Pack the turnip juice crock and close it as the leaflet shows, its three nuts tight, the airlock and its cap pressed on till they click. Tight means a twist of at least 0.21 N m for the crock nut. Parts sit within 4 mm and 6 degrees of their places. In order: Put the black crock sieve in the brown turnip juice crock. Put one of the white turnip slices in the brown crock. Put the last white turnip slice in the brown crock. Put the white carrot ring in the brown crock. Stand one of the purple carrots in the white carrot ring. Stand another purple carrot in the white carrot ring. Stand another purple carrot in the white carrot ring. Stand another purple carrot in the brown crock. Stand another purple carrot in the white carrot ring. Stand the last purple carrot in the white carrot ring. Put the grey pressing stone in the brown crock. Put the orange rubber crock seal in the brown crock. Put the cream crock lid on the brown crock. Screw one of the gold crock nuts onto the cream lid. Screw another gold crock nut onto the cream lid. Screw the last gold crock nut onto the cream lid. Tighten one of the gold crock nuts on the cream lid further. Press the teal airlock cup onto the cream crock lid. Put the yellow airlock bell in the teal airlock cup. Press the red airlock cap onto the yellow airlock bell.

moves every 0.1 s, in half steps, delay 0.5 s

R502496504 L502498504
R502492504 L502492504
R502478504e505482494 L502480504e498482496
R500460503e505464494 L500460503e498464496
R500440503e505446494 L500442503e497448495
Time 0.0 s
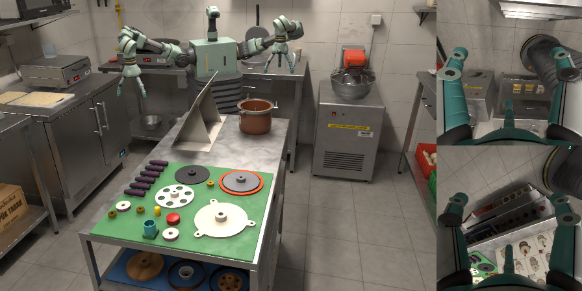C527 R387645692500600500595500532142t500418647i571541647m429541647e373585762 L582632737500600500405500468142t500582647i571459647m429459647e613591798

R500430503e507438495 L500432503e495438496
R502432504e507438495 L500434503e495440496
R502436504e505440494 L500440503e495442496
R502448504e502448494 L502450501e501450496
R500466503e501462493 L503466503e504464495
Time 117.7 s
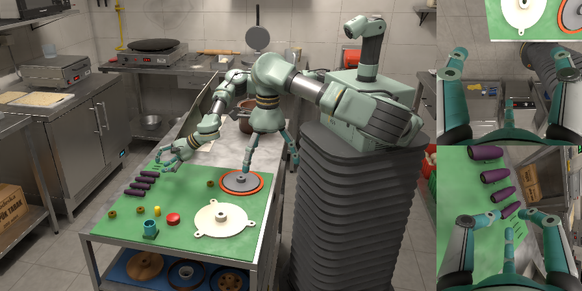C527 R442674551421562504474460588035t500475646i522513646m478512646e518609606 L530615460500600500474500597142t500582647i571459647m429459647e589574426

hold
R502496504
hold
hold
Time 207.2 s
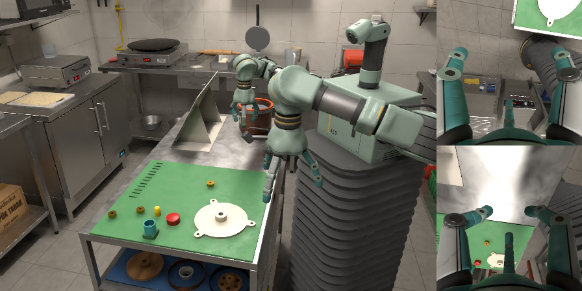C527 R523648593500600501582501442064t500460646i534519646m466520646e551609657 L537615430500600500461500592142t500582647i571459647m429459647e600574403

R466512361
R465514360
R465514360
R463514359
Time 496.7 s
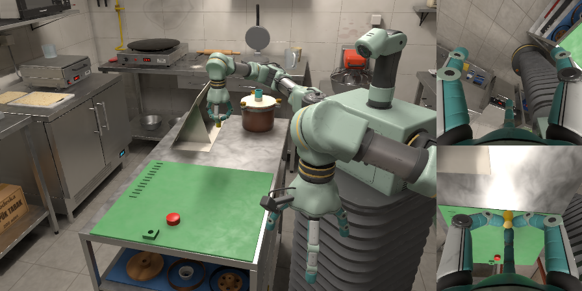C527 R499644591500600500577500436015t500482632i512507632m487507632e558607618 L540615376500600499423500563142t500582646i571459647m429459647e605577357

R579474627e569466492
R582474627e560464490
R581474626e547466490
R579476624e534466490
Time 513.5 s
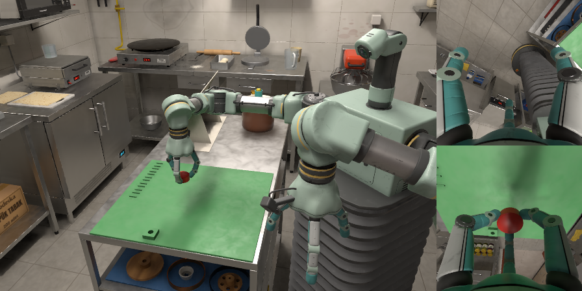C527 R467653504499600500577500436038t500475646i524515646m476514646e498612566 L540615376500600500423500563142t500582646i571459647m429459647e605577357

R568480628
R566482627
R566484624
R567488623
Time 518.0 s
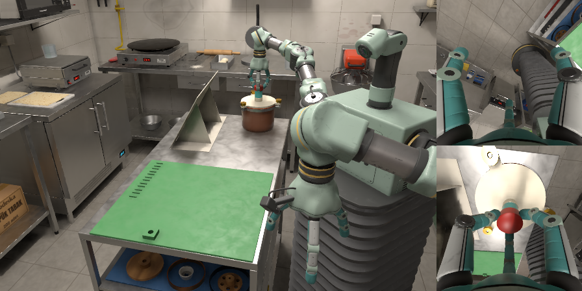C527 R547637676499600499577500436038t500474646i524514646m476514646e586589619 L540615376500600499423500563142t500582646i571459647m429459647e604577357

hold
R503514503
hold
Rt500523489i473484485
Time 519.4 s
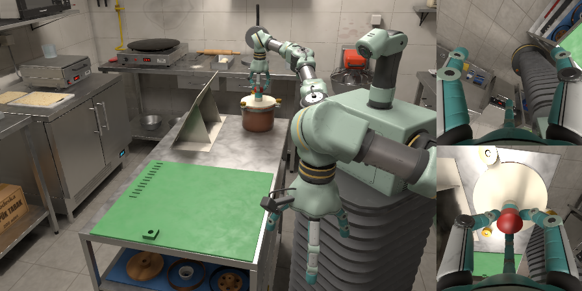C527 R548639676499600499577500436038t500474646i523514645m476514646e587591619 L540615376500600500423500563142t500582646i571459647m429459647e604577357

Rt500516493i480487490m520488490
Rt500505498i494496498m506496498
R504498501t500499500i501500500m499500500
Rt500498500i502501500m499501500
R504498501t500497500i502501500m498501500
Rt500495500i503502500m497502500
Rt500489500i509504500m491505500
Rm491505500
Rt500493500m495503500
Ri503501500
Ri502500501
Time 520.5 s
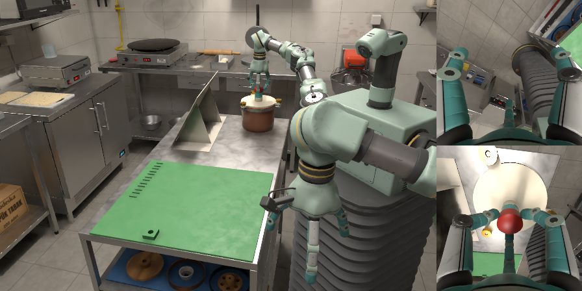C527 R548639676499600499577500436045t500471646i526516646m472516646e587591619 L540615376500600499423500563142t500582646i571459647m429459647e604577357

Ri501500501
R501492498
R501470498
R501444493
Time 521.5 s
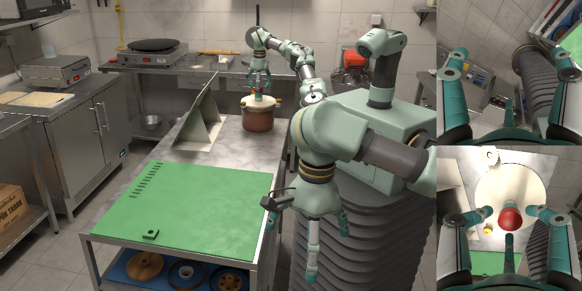C527 R547636676499600499577500436065t500460646i535520647m465521646e586588618 L540615377500600499423500563142t500582646i571459647m429459647e604577357

R473472403
R482482431
R491490461497500500500
hold
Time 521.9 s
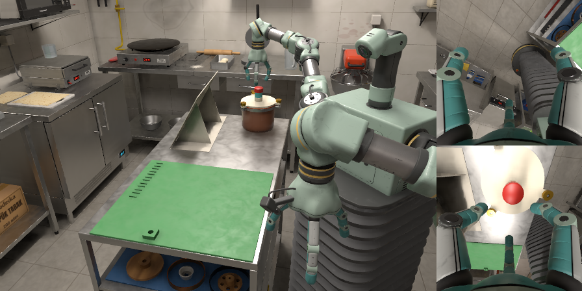C527 R544624665499600499577500436090t500446647i546526647m454526647e592580615 L540615376500600499423500563142t500582646i571459647m429459647e604577357

hold
hold
R504498498
hold
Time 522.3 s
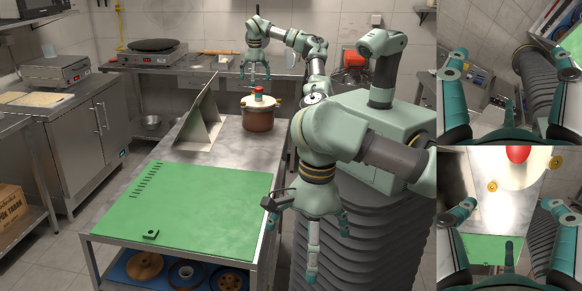C527 R539619648499600500577501436119t500432647i558533647m442534647e598579614 L540615376500600500423500563142t500582646i571459647m429459647e604577357

hold
hold
hold
hold
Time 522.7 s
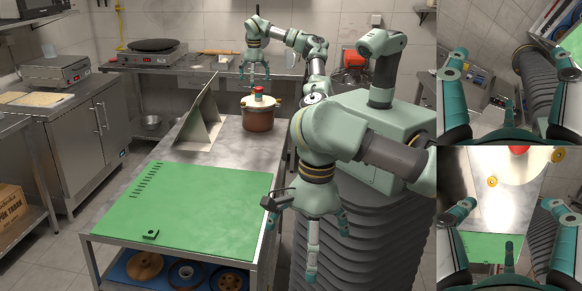C527 R538618646499600499577500436119t500432647i558534647m442534646e598578614 L540615377500600499423500563142t500582646i571459647m429459647e604577357

hold
hold
hold
hold
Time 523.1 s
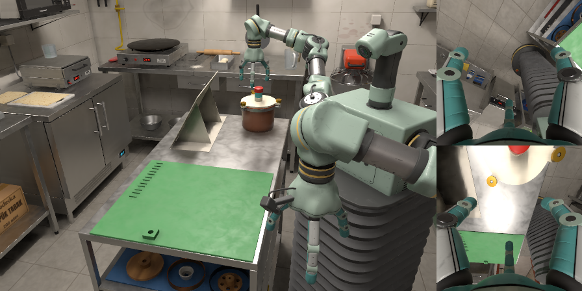C527 R538618646499600498577500436119t500432647i558534647m442534646e598579614 L540615376500600499423500563142t500582646i571459647m429459647e604577357

hold
hold
hold
hold
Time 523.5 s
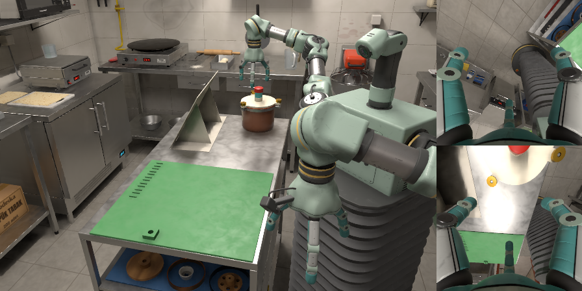C527 R538619646499600498577500436119t500432647i558534647m442534646e598579614 L540615376500600500423500563142t500582646i571459647m429459647e604577357

done
